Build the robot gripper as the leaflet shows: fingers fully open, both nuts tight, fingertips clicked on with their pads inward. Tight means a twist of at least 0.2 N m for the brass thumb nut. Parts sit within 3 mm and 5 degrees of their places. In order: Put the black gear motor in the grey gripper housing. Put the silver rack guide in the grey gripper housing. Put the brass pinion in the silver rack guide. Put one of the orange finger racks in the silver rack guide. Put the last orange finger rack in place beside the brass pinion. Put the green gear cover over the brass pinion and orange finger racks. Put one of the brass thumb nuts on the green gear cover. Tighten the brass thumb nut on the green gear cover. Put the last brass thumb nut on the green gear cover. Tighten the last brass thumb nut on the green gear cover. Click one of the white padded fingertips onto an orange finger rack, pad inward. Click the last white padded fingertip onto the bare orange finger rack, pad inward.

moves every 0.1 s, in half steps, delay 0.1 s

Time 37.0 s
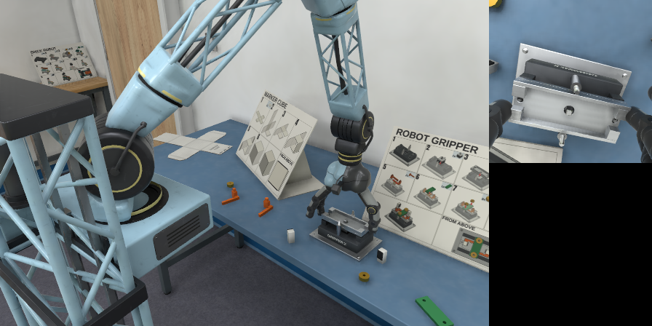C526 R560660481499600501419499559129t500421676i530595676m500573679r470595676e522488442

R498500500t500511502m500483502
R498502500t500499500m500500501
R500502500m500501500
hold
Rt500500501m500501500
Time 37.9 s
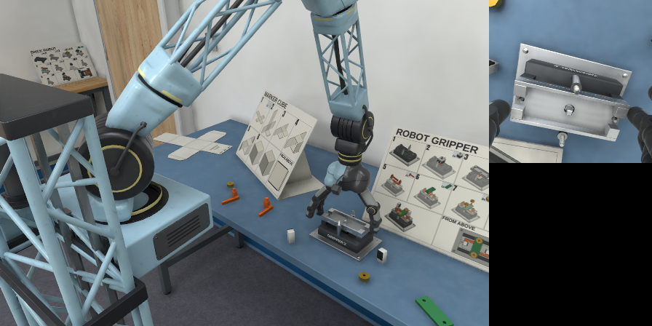C526 R560660481499600501419499559138t500417676i530595676m500579679r470596676e522488442

R500476500t500498500r500522486
R500470500t500501500i500515490r500516489
R500470500i500512491m500501499r500511491
R500480502
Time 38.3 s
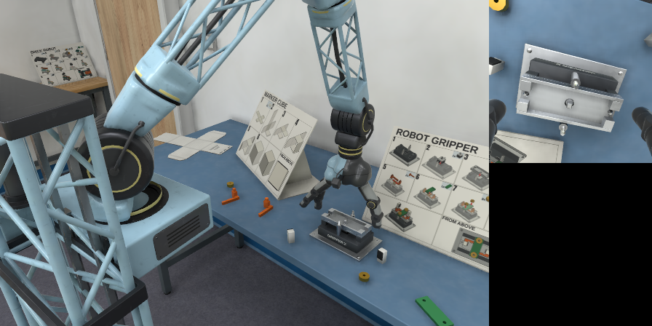C526 R560654481500600501419499559146t500413676i530617663m500583679r470620661e520485440

Ri500505495
Rr500502498
Ri500502498
R498498500t500502500i500503497m500497500
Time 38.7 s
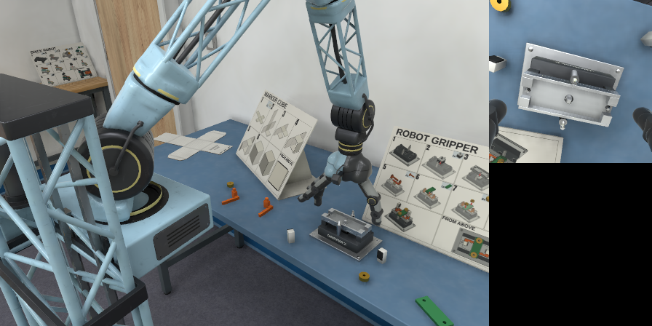C526 R560653481499600501419499559147t500414676i530621661m500584678r470624657e518483439

R491492507t500505500m500494500
R481484517t500508500m500491500
R461484533500498498500t500510500m500490500
R442488548500496498500t500509500m500489500
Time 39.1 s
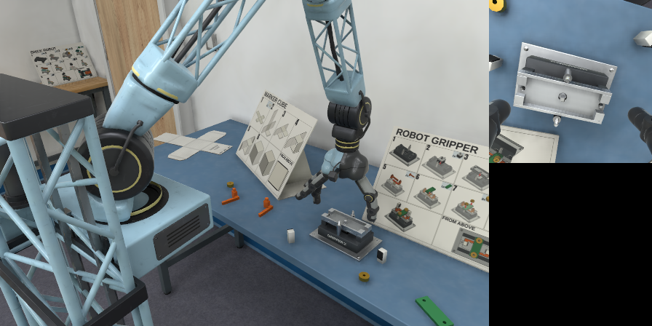C526 R557651483500600501419499559133t500420676i530620661m500577678r470625657e517482439

R425498562498494500500t500507500m500489500
R416504570t500506500m500489500
R412506575500496500500t500506499m500489500
R412504577500494500500t500507499m500488500
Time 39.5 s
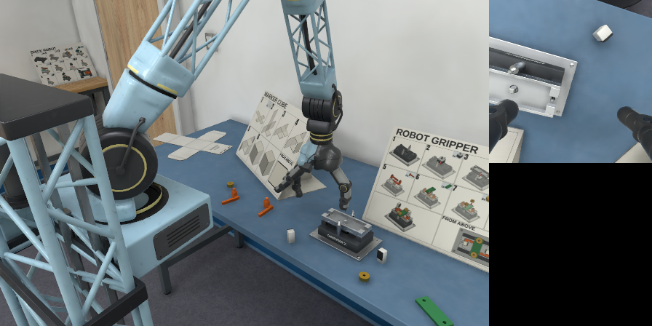C526 R542651496500600501418500557112t500428676i530620661m500564678r470625657e510479450

R410506577500494502500t500508499m500488500
R410508577500494502500t500509500m500488500
R414510576t500509500m500488495
R416510574502494500500t500509501m500488490e455504569
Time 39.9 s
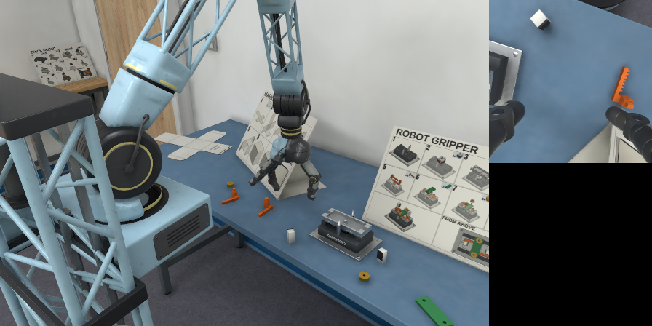C526 R523652512500600500415500553090t500437676i530620661m500550678r470625657e502479464

R416510574502494500500t500509500m500488485e453506567
R416508574500494500500t500509500m500490487
R416508576500496500500t500509499m500491492
R414508577500494500500t500510494m500497496
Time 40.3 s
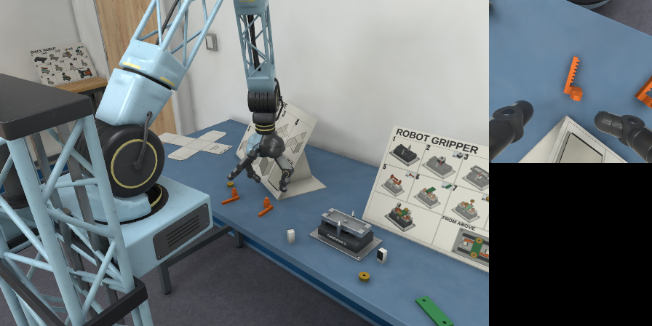C526 R506654527500600500413500550064t500446676i530620661m500534662r470625657e492480478

R412506577500494500500t500511489m500497498
R410504575500494500500t500512485m500498499
R414504574t500511486m500498500
R414508572502494502500t500509492m500500501
